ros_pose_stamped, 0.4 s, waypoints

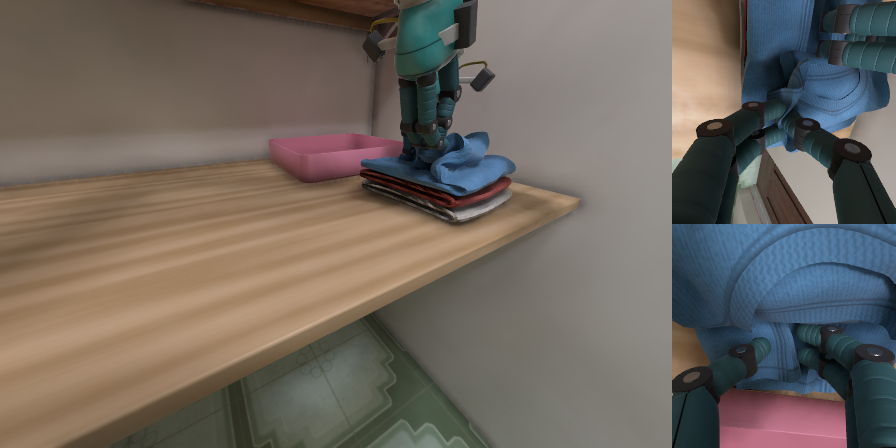R 644 -147 867, 2 2 -100, -70 71 0, 21, tips 0 -20 145, 12 18 147, -12 18 147. L 526 -122 911, 32 -34 -88, 60 -65 47, 0, tips 0 6 147, 12 -7 148, -12 -5 147. Base. Head 2 28. Camera 189 3 952, 88 3 -47, 3 -100 0
right_pose: {position: {x: 0.6435, y: -0.1467, z: 0.8669}, orientation: {x: -0.380, y: 0.925, z: 0.006, w: 0.015}}
right_gripper: {position: 0.0211}
right_thumb: {thumb_x: 0.0000, thumb_y: -0.0198, thumb_z: 0.1450}
right_index: {index_x: 0.0115, index_y: 0.0183, index_z: 0.1465}
right_middle: {middle_x: -0.0115, middle_y: 0.0184, middle_z: 0.1469}
left_pose: {position: {x: 0.5263, y: -0.1222, z: 0.9110}, orientation: {x: 0.904, y: 0.353, z: 0.090, w: 0.225}}
left_gripper: {position: 0.0000}
left_thumb: {thumb_x: 0.0000, thumb_y: 0.0064, thumb_z: 0.1469}
left_index: {index_x: 0.0115, index_y: -0.0068, index_z: 0.1479}
left_middle: {middle_x: -0.0115, middle_y: -0.0055, middle_z: 0.1469}
base: {forward: 0.0000, left: 0.0000, turn_left: 0.000}
head: {pan: 0.034, tilt: 0.489}

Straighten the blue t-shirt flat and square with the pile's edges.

right_pose: {position: {x: 0.6434, y: -0.1476, z: 0.8652}, orientation: {x: -0.380, y: 0.925, z: 0.024, w: 0.010}}
right_gripper: {position: 0.0216}
right_thumb: {thumb_x: 0.0000, thumb_y: -0.0201, thumb_z: 0.1451}
right_index: {index_x: 0.0115, index_y: 0.0185, index_z: 0.1466}
right_middle: {middle_x: -0.0115, middle_y: 0.0191, middle_z: 0.1462}
left_pose: {position: {x: 0.5263, y: -0.1223, z: 0.9109}, orientation: {x: 0.904, y: 0.353, z: 0.090, w: 0.225}}
left_thumb: {thumb_x: 0.0000, thumb_y: -0.0146, thumb_z: 0.1347}
left_index: {index_x: 0.0115, index_y: 0.0104, index_z: 0.1391}
left_middle: {middle_x: -0.0115, middle_y: 0.0091, middle_z: 0.1395}
head: {pan: 0.033, tilt: 0.489}
